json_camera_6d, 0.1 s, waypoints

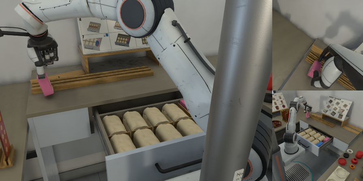R -382 -59 930, 2 91 42, -35 -39 85, 27, tips 23 34 155, 23 100 157, 9 64 89, -14 60 80, -31 59 73. Base. Camera 583, -1 -90 -44
{"arm": {"position": [-0.382, -0.059, 0.930], "rotation": [-0.936, 0.166, -0.310, -0.351, -0.385, 0.853], "gripper": 0.027, "thumb": [0.023, 0.034, 0.155], "index": [0.023, 0.100, 0.157], "middle": [0.009, 0.064, 0.089], "ring": [-0.014, 0.060, 0.080], "little": [-0.031, 0.059, 0.073]}, "base": [0.000, 0.000, 0.000]}

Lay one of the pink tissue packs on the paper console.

{"arm": {"position": [-0.388, -0.058, 0.932], "rotation": [-0.940, 0.162, -0.300, -0.340, -0.396, 0.853], "gripper": 0.012, "thumb": [0.023, 0.040, 0.154], "index": [0.024, 0.094, 0.155], "middle": [0.009, 0.064, 0.089], "ring": [-0.015, 0.061, 0.080], "little": [-0.030, 0.059, 0.073]}, "base": [0.000, 0.000, 0.000]}
